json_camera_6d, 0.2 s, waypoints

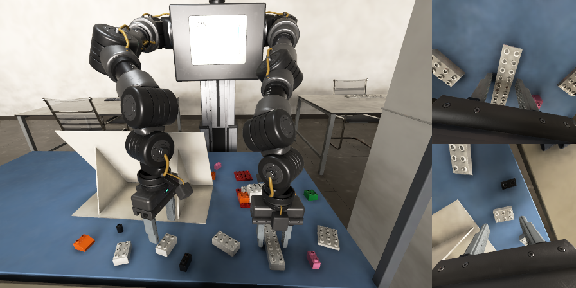R -128 197 485, 2 92 38, -35 37 -86, 62. L 140 239 498, 2 92 39, 100 0 -5, 48. Base. Camera 436, -2 -92 -38
{"right": {"position": [-0.128, 0.197, 0.485], "rotation": [0.938, 0.112, -0.329, -0.347, 0.366, -0.864], "gripper": 0.062}, "left": {"position": [0.140, 0.239, 0.498], "rotation": [0.045, -0.387, 0.921, 0.999, -0.002, -0.050], "gripper": 0.048}, "base": [0.000, 0.000, 0.000]}

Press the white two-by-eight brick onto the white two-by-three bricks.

{"right": {"position": [-0.127, 0.198, 0.485], "rotation": [0.938, 0.113, -0.329, -0.347, 0.366, -0.864], "gripper": 0.062}, "left": {"position": [0.140, 0.241, 0.500], "rotation": [0.043, -0.385, 0.922, 0.999, -0.002, -0.048], "gripper": 0.048}, "base": [0.000, 0.000, 0.000]}
